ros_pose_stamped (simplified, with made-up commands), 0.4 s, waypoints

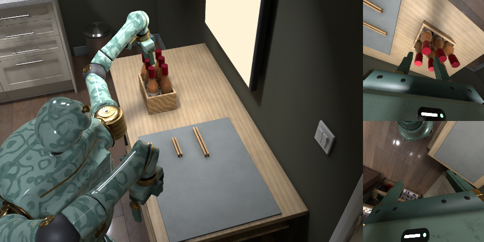R 346 45 1180, 0 0 -100, 0 100 0, 110. L -85 724 1139, 8 15 -98, -87 49 0, 52. Base. Camera 763 -486 2161, -35 63 -69, 88 48 -1
right_pose: {position: {x: 0.3460, y: 0.0453, z: 1.1803}, orientation: {x: 0.000, y: 1.000, z: 0.000, w: 0.000}}
right_gripper: {position: 0.1100}
left_pose: {position: {x: -0.0853, y: 0.7239, z: 1.1389}, orientation: {x: -0.504, y: 0.859, z: 0.046, w: 0.074}}
left_gripper: {position: 0.0521}
base: {forward: 0.0000, left: 0.0000, turn_left: 0.000}

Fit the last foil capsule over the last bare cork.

right_pose: {position: {x: 0.3459, y: 0.0450, z: 1.1804}, orientation: {x: 0.000, y: 1.000, z: 0.000, w: 0.000}}
left_pose: {position: {x: -0.0764, y: 0.6942, z: 1.1622}, orientation: {x: -0.504, y: 0.859, z: 0.045, w: 0.075}}
base: {forward: 0.0001, left: -0.0001, turn_left: -0.001}
